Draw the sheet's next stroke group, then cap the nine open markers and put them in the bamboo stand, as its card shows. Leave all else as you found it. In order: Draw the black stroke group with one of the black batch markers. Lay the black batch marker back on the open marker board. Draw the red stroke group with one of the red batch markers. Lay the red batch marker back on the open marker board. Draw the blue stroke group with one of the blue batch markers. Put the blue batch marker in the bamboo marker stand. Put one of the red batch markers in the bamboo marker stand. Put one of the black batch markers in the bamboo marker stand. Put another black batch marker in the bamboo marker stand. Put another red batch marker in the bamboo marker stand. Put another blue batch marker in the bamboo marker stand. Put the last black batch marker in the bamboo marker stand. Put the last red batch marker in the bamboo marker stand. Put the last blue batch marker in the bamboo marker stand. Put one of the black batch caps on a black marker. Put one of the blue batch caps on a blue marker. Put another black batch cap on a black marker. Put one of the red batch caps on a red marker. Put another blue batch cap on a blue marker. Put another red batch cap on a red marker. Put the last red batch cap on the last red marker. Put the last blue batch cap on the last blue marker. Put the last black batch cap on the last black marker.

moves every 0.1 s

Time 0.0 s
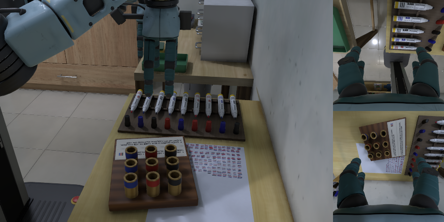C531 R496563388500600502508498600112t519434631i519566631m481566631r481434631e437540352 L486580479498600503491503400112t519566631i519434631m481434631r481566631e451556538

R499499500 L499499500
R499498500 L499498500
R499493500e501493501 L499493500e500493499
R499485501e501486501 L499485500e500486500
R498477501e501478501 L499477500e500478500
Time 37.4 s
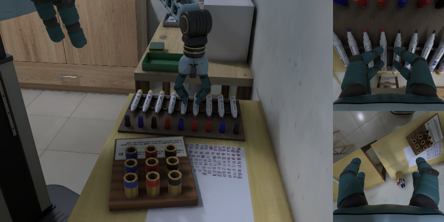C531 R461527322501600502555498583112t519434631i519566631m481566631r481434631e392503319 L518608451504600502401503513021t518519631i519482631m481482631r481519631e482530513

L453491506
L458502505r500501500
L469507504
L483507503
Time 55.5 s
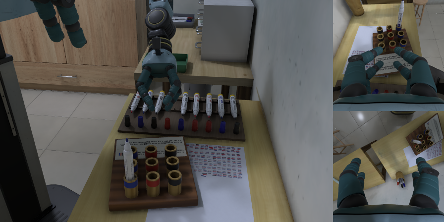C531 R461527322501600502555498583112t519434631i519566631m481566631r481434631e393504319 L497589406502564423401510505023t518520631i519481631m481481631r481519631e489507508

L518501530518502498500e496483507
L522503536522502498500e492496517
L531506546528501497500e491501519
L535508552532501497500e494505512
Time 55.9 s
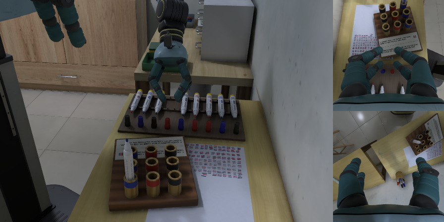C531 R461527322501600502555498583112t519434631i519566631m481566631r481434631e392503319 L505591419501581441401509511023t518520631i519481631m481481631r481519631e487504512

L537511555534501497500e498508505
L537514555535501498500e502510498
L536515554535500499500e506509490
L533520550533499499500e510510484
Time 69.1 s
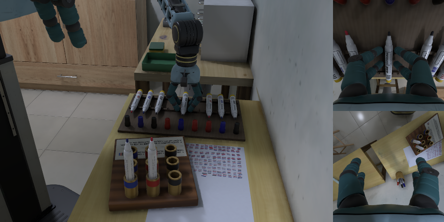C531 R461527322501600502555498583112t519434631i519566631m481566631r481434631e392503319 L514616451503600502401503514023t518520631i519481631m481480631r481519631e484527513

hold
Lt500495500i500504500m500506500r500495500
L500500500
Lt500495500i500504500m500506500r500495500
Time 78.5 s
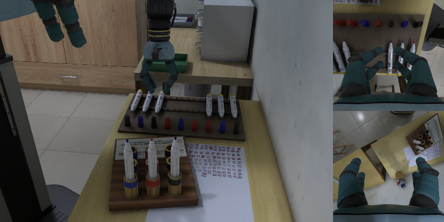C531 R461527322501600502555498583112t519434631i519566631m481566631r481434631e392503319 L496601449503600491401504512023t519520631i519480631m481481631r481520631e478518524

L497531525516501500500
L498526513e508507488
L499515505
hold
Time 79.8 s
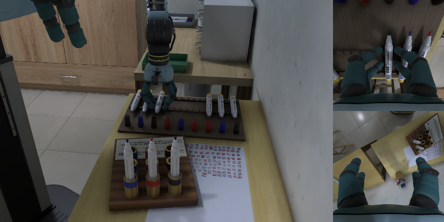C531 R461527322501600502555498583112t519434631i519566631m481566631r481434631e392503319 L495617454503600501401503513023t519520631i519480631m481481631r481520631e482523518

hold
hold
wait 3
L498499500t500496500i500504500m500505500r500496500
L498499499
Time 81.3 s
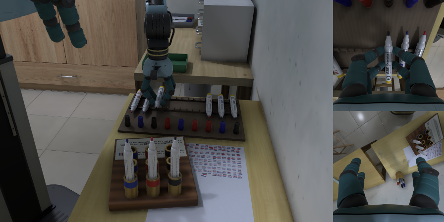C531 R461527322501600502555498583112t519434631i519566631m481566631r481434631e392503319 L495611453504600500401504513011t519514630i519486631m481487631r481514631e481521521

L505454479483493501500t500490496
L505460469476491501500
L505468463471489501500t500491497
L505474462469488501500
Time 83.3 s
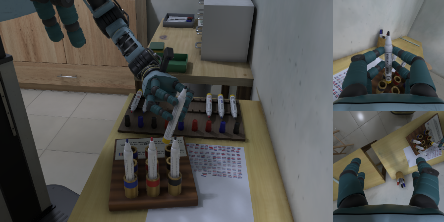C531 R461527322501600502555498583112t519434631i519566631m481566631r481434631e393503319 L507583384539506408412472461011t519513630i519486630m481487631r481514630e452568502

L506506474
L503503486
L500501495
hold
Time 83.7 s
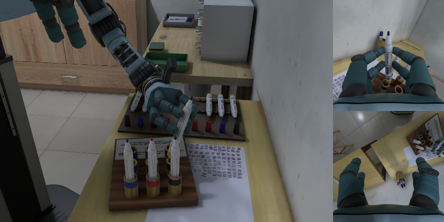C531 R461527322501600502555498583112t519434631i519566631m481566631r481434631e392503319 L508584377541503409413471460011t519513630i519486630m481487631r481514630e451571494

hold
hold
hold
L500502500
L500505500500500499500
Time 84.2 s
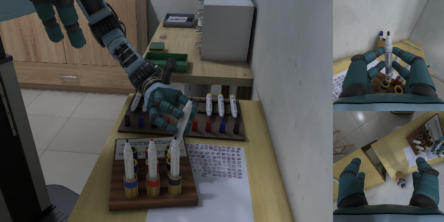C531 R461527322501600502555498583112t519434631i519566631m481566631r481434631e392503319 L508585377541503409413471460011t519513630i519486630m481487631r481514630e451571494

L501506500501500499500
L501507501
L501506501501500499500
L499505501502500496500
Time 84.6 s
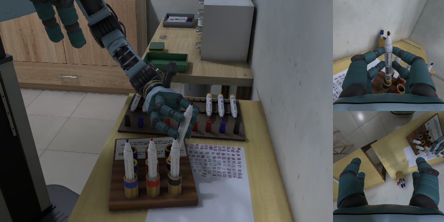C531 R461527322501600502555498583112t519434631i519566631m481566631r481434631e392503319 L509587377541504409413472460011t519513630i519486630m481487631r481514630e451571493

L498503500502500494500
L496501499503500492500
L495500498504500491500
L494500498504500490500
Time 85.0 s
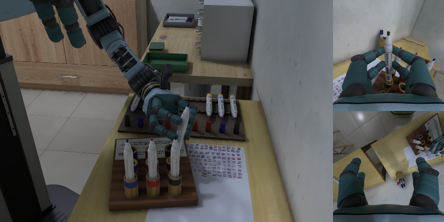C531 R461527322501600502555498583112t519434631i519566631m481566631r481434631e392503319 L508588376541503409411482459011t519513630i519486630m481487631r481514630e449572493

L494501498504500491500
L494502498503500492500i500515493
L494502498503500492500
L494502499503500492500
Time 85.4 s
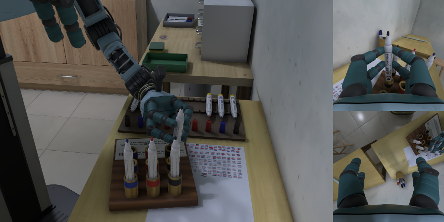C531 R461527322501600502555498583112t519434631i519566631m481566631r481434631e392503319 L506589375542503409409492458011t519513630i519486630m481487631r481514630e447573492

L495503499503500493500
L496505500502500494500
L497506500502500496500
L497506500501500496500
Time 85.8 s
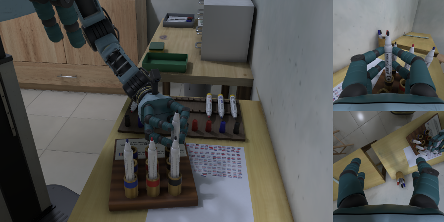C531 R461527322501600502555498583112t519434631i519566631m481566631r481434631e392503319 L505590375542503409409499458011t519513630i519486630m481487631r481514630e446574491

L498506500501500497500
L498507501501500497500
L499507501
L499507501
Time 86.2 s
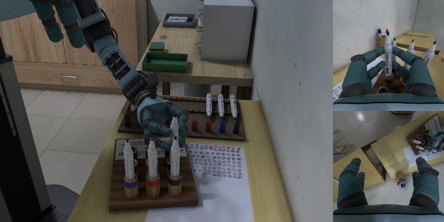C531 R461527322501600502555498583112t519434631i519566631m481566631r481434631e392503319 L504593375542503409409502458011t519513630i519486630m481487631r481514630e444574490

L499507500
L499507500
L499507500
L500507501
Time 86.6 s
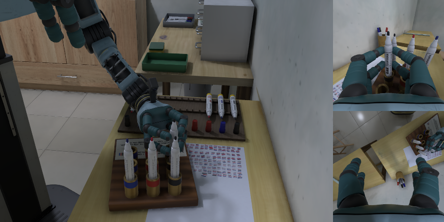C531 R461527322501600502555498583112t519434631i519566631m481566631r481434631e393503319 L504595375542503409409503458011t519513630i519486630m481487631r481514630e443575488

L500507500
L500507500
L499505500
hold
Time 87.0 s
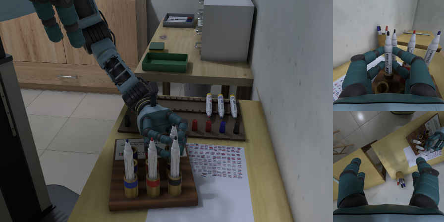C531 R461527322501600502555498583112t519434631i519566631m481566631r481434631e393503319 L504597374542503409409503458011t519513630i519486630m481487631r481514630e443575487

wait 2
L500499501t500493498i500513495m500512496r500487495
L500498501t500497499i500505498m500504498r500495498
Lt500501500i500499500m500499500r500501500
L499498502t500503500i500497500m500497500r500503500
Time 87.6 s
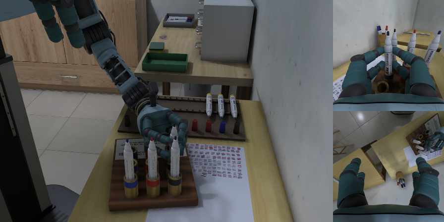C531 R461527322501600502555498583112t519434631i519566631m481566631r481434631e393503319 L504597375542503409409503458013t519514631i519485631m481486631r481515631e443575487

L496496510t500503500i500497500m500497500r500503500
L492493520501500500500
L487489533506502500500i500499500m500498500
L484486542512504501500t500502500i500499500m500498500r500501500
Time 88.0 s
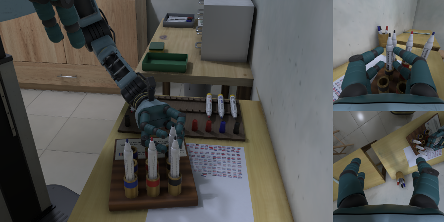C531 R461527322501600502555498583112t519434631i519566631m481566631r481434631e392503319 L502596380542505409409504458018t519517631i519482631m481483631r481518631e442574494

L483486546520506503500i500499500m500498500r500502500
L483488547526507504500t500502500i500498500m500498500
L483492548530508504500
L484497550531509504500e569411541
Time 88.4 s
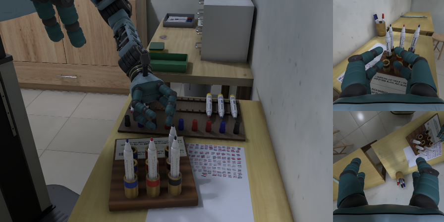C531 R461527322501600502555498583112t519434631i519566631m481566631r481434631e393503319 L496592395534530411406510467022t519519631i519481631m481481631r481519631e459557516

L485499552532508505500e557411528
L487501553533507505500e540420520
L486502553534507505500
L484503552534508505500
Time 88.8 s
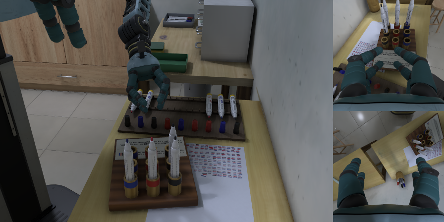C531 R461527322501600502555498583112t519434631i519566631m481566631r481434631e393503319 L491592412525562426403515480023t519519631i519480631m481480631r481519631e474531525

L482503550533509506500
L481504549533510506500
L480506550533510506500
L480508551533509506500
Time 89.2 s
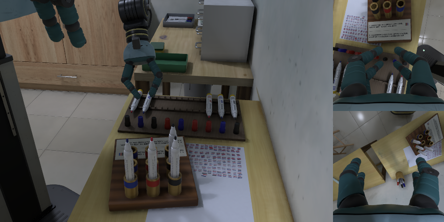C531 R461527322501600502555498583112t519434631i519566631m481566631r481434631e393503319 L485594429515586452401514495023t519519631i519480631m481480631r481519631e474521528

L480510553533509506500
L481512552532509505500
L483519549530508505500
L485527542526507504500
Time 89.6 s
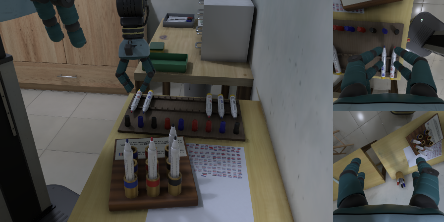C531 R461527322501600502555498583112t519434631i519566631m481566631r481434631e393503319 L479599447506599484401508509023t519519631i519480631m481480631r481519631e473519529

L489530530519504503500
L493529518511503501500
L497519508505501500500
hold
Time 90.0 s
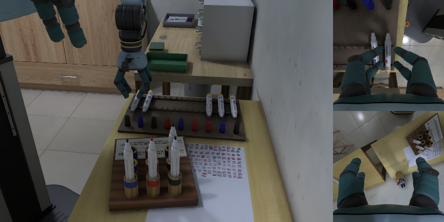C531 R461527322501600502555498583112t519434631i519566631m481566631r481434631e393503319 L476608456503600501401503514023t519519631i519480631m481480631r481519631e475524526

L499502501501500500500
L499500500
hold
hold
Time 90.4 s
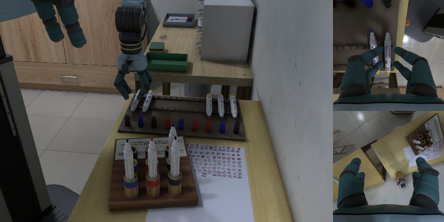C531 R461527322501600502555498583112t519434631i519566631m481566631r481434631e393503319 L476609456503600502401503514023t519519631i519480631m481480631r481519631e475524526

L500507499
L500514499
L501520499
L501519499
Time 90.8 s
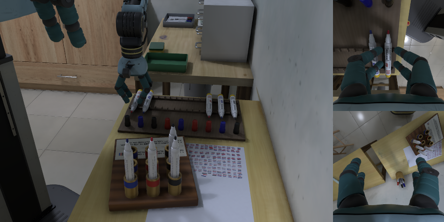C531 R461527322501600502555498583112t519434631i519566631m481566631r481434631e393503319 L476613455503600502401503514023t519519631i519480631m481480631r481519631e475527525

L501513500
L500506500
hold
hold
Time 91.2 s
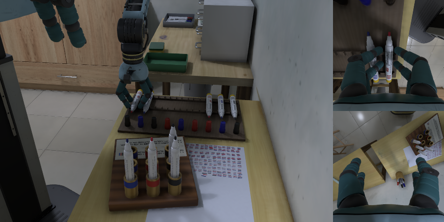C531 R461527322501600502555498583112t519434631i519566631m481566631r481434631e393503319 L477616455503600502401503514022t519519631i519481630m481481631r481519631e475528524

Li500500501
L499500500
Li500499501
Lm500499501
L499501500
hold
Lm500498500
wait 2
Lt500496500i500505500m500504500r500496500
